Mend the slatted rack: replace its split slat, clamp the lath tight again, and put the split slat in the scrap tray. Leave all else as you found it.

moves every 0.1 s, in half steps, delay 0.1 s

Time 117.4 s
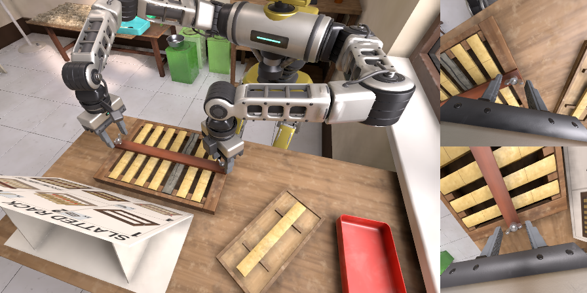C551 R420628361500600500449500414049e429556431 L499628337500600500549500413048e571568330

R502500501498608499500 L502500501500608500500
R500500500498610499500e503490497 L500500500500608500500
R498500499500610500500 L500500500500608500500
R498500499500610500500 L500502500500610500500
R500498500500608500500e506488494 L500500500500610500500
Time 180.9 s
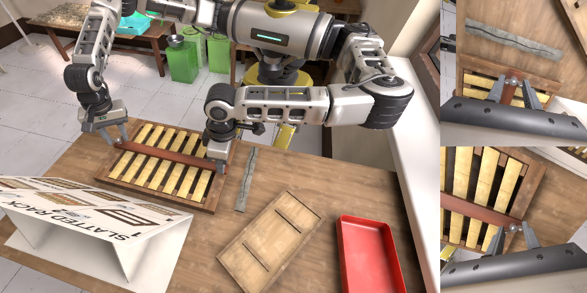C551 R420629361499600500402499479037e431552429 L499629337500600500468500405036e571569330

R500500500499610502500 L500500500500608500500
R500500500500610500500e509488493 L500502500500608500500
R501500498500610500500 L500502500500610500500
R501500498499610502500 L500502500500610500500
R501500498497608501500e506490496 L502500501500610500500e500498500
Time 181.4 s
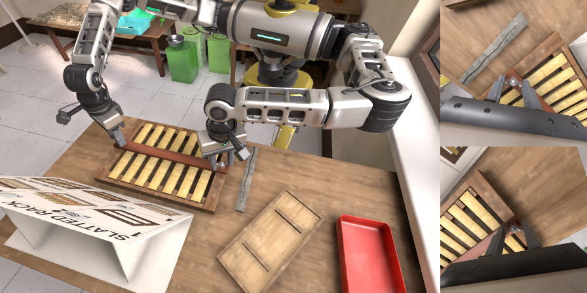C551 R420629361499600501433499574037e433549427 L499629337500600500402500480036e571571329

R501500498498606499500e500498500 L502500501500608500500
R500500500498598499500e500502500 L500500500500598500500
R501500498499582502500e499500502 L500502500500580500500
R501500498500546500500 L500500500500546500500
R501500498498514499500
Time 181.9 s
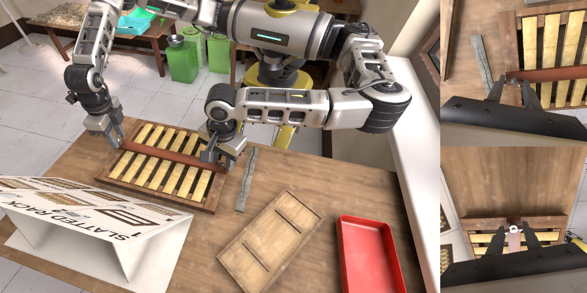C551 R420629361498600501514500599037e434547426 L499629337500600500422500562036e571571329

hold
R500500500500500500500
R500500500500500500514 L500500500500500500512
R500500500500500500512
hold
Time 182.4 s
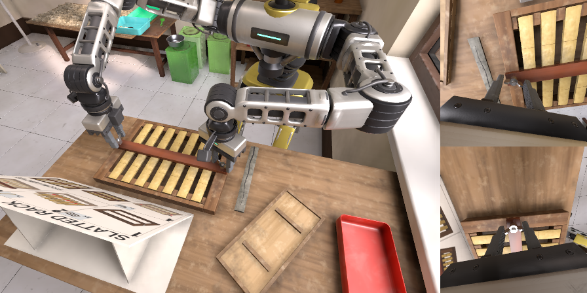C551 R420629361499600500517500599050e434547427 L499629337500600500423500564049e571571329

R500500500
R500500500500492500500 L500500500500492500500
R500500500500462500500 L500500500500462500500
R500500500500430500500 L500500500500430500500
R499500502502406501500 L500500500500408500500
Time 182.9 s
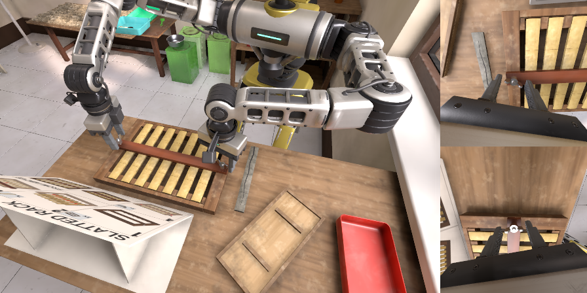C551 R420629361499600500497500600049e433548427 L499629337500600500412500548048e571571329

R499502502503396499500 L500500500500396500500
R500500500503392499500e488520509 L500500500500392500500
R500500500500390500500 L500500500502390501500
R500500500500390500500 L500500500502390501500
R501500498502392501500 L500500500500390500500
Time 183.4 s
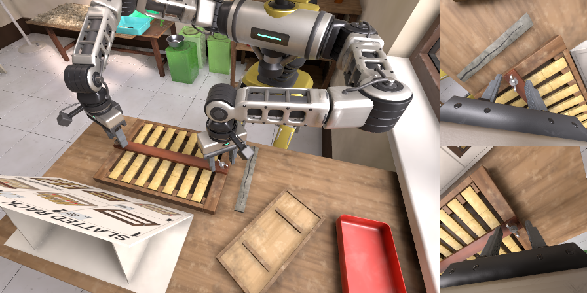C551 R420629361499600500420499560049e431552429 L499629337500600500408500461048e571571329

R498500499502392501500e492518505 L500500500501390498500e497488501
R500500500501390498500 L500500500501392498500
R499500502503390499500 L500500500500392500500
R500498500502392501500 L500500500500390500500
R500500500500392500500 L500498500500390500500
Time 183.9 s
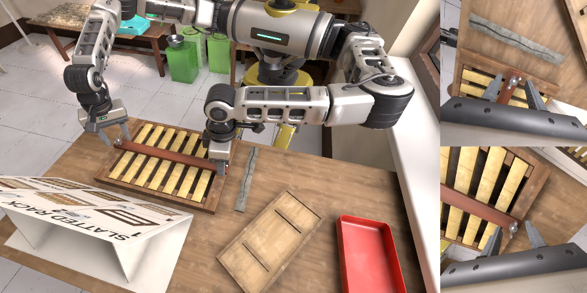C551 R420629361499600501413499451049e429555430 L499629337500600500497500400048e571569330

R500500500501394498500 L500498500500394500500
R500500500503402499500 L500500500500402500500
R500500500502418501500 L500502500500418500500
R500500500500454500500 L500500500500454500500
R500500500500486500500
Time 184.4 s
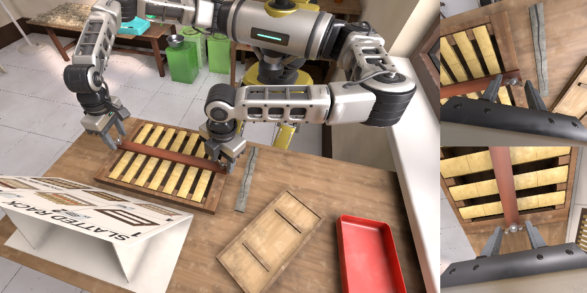C551 R420629361499600501477500403049e428557430 L499629337500600500573501431048e571567330

hold
L500500500
R500500500500500500485 L500500500500500500485
hold
hold
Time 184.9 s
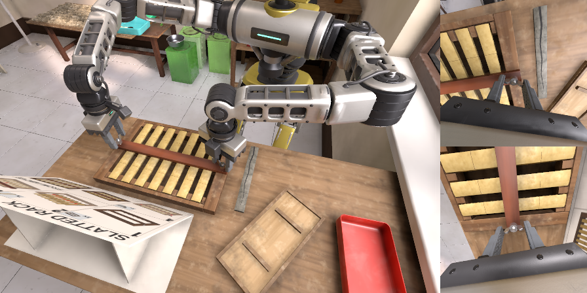C551 R420629361499600501484500401037e428557430 L499629337500600500577501436037e571567330

hold
R500500500500508500500 L500500500500508500500
R500500500498538499500 L500500500500538500500
R500500500498572499500 L500502500500570500500e499498502
R500500500500594500500 L500502500500592500500
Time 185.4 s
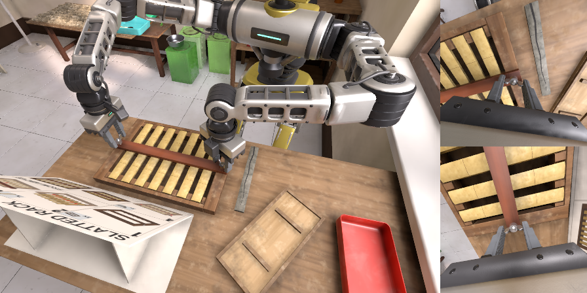C551 R420629361499600500464500407037e429556430 L499629337500600500562501422036e571568330

R500500500499604502500 L500502500500606500500
R500500500497608501500 L500502500500610500500
R500500500497608501500 L500502500500608500500
R500500500500608500500 L500502500500608500500
R500500500500610500500 L500502500499610502500
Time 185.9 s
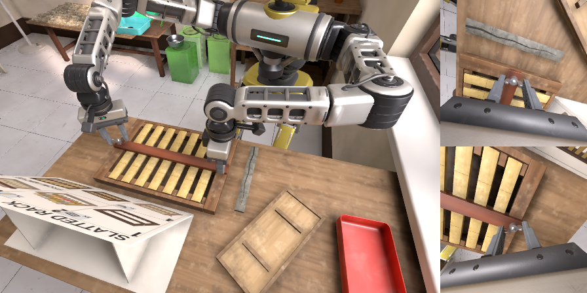C551 R420629361499600500402499479037e431553429 L499629337500600500468500405036e571569330

R500500500497610501500e506486496 L500502500499610502500
R498500499497610501500 L501502498500610500500
R498500499500610500500 L501500498500610500500
R497500501500610500500e506490494 L501500498500610500500
R497500501499608502500e497498501 L500502500500608500500
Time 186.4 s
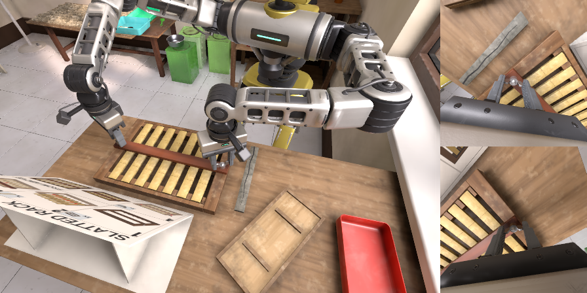C551 R420629361499600500433499574037e433548427 L499629337499600501402500480036e571571329

R500500500499606502500 L500502500498606499500
R500500500500598500500e505494498 L500502500498598499500
R500500500500582500500 L500502500500582500500
R499500502500546500500 L500502500500546500500
R499500502499514502500 L500502500500514500500
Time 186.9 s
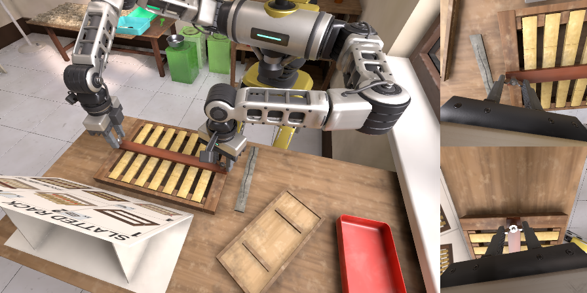C551 R420629361499600501514500599037e434547426 L499629337500600500422500562036e571572329

hold
R499500502500500500500
R500500500500500500514 L500502500500500500514
R500500500500500500512 L500502500500500500512
hold
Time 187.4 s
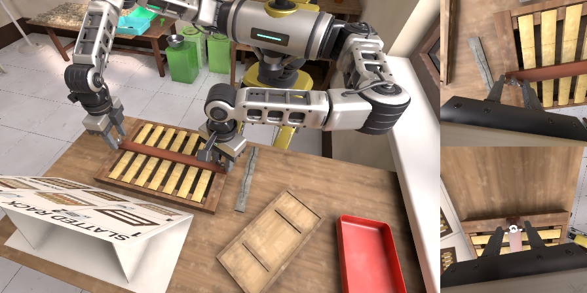C551 R420629361498600500517500599051e435546426 L499629337500600500424500564049e571572329

hold
R500500500500492500500e494508504 L500500500500492500500
R500500500501460498500 L500500500500462500500
R497500501501428498500 L500498500500430500500
R498500499500408500500 L500498500500406500500e500490500
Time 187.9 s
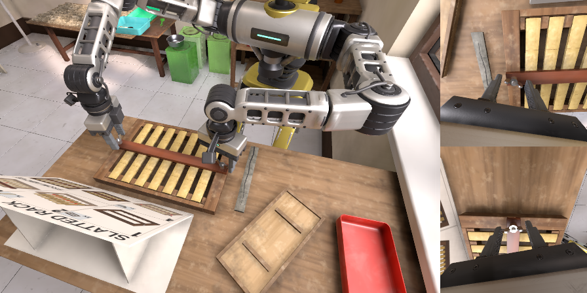C551 R420629361499600500496500600049e433548427 L499629337500600500412500548048e571572329

R500500500502396501500e489516507 L500500500500396500500
R500500500502392501500 L500502500500392500500
R498502499502392501500 L500500500500390500500e500492500
R501498498500390500500e492514505 L500496500500390500500
R500500500501390498500 L499500502500392500500e499492502
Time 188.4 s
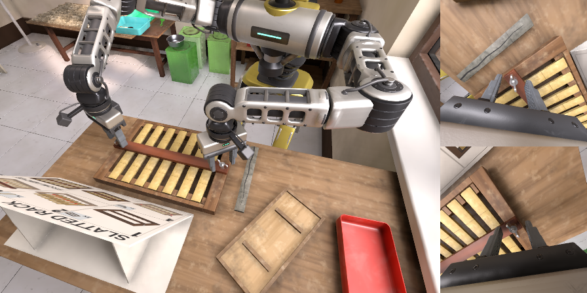C551 R420629361498600500414498551049e431551428 L499629337500600500412500452048e571571329

R500502500503392499500 L500502500500392500500
R501498498500392500500 L498496499500390500500
R502500501500390500500 L500500500500390500500
R500502500502390501500 L499500502500390500500
R500500500502392501500 L499498502500392500500
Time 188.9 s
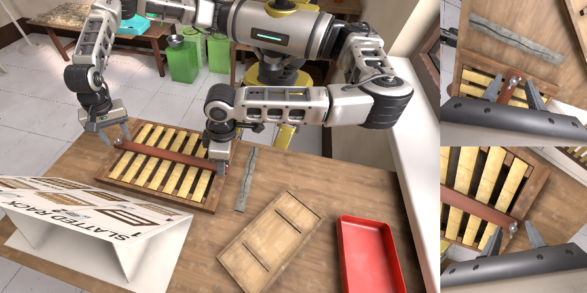C551 R420629361499600500413499451049e429555430 L499629337500600500498500400048e571569330

R500500500503394499500 L500498500500394500500e501488503
R500500500501402498500 L500500500500402500500
R498500499500418500500e500498500 L501500498500418500500
R500500500500454500500 L500500500500454500500
R502500501500486500500 L500500500500486500500
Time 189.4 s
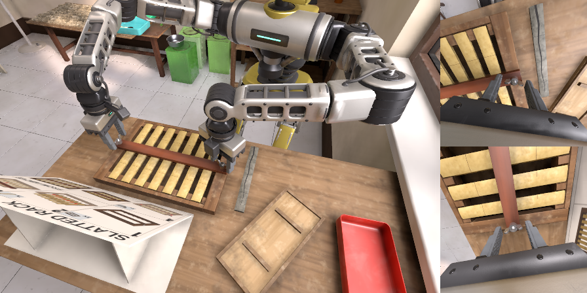C551 R420629361499600500481500402049e429557431 L499629337500600500575500434048e571567330

hold
hold
R498500499500500500485 L500500500500500500485
hold
L500500500
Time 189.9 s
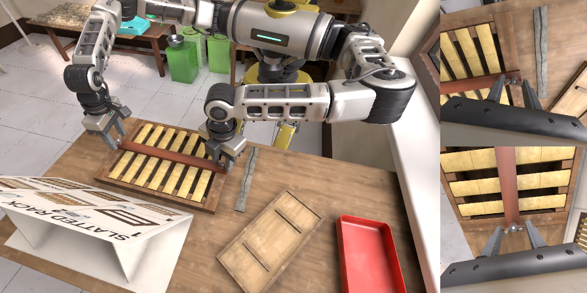C551 R420629361499600500484500401037e429556431 L499629337500600500577500436037e571566330

hold
R503500499500508500500 L500500500500508500500
R501500498500538500500 L500500500500538500500
R501500498500570500500 L500500500500572500500
R501500498500594500500 L500502500500594500500
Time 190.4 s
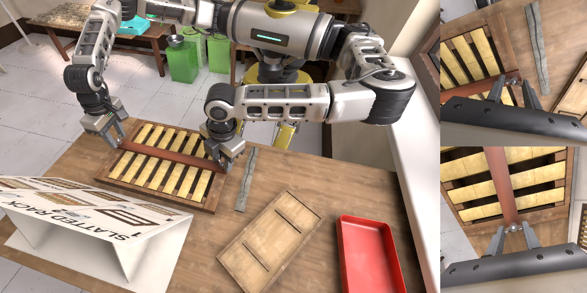C551 R420629361499600500465500406037e429556430 L499629337500600500562500422036e571567330

R501500498498606499500e503490497 L500502500500604500500
R501500498497610501500 L500502500500608500500
R501500498497610501500 L500502500500610500500
R500500500497608501500e505488498 L500502500500610500500
R500500500497608501500 L500502500500610500500
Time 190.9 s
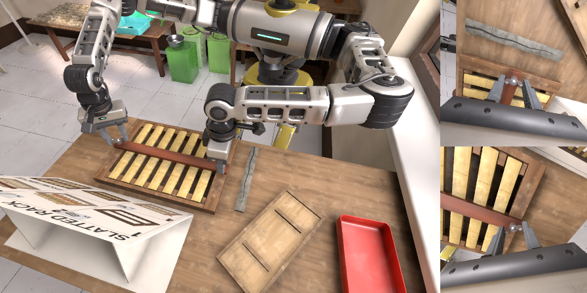C551 R420629361499600501405499470037e431552429 L499629337500600500478500402036e571569330

R500500500498610499500 L500502500500610500500
R498500499500610500500 L500502500500608500500
R498500499500610500500e510488491 L500502500500608500500
R498500499499610502500 L500502500500610500500
R498498499499610502500e506492496 L500502500500610500500
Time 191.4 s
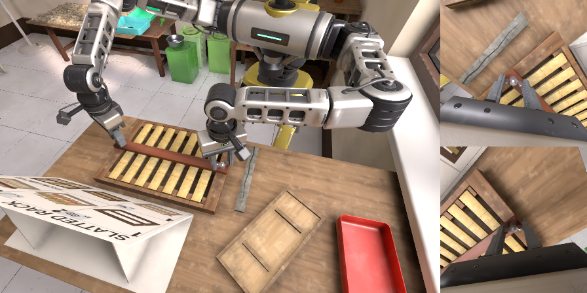C551 R420629361499600500433499574037e433548427 L499629337500600500402500480036e571571329

R498498499499606502500e502500501 L500502500500608500500
R498498499499598502500e500500500 L500502500500598500500
R498500499499582502500 L500502500500580500500
R498500499498546499500 L500502500500546500500
hold
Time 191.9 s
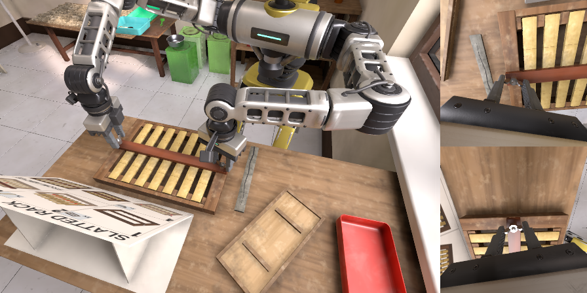C551 R420630361499600500510500599037e434547426 L499629337500600500419500559036e571572329

R497500501500502500500
hold
R497500501499500502512 L502500501500500500512
hold
hold
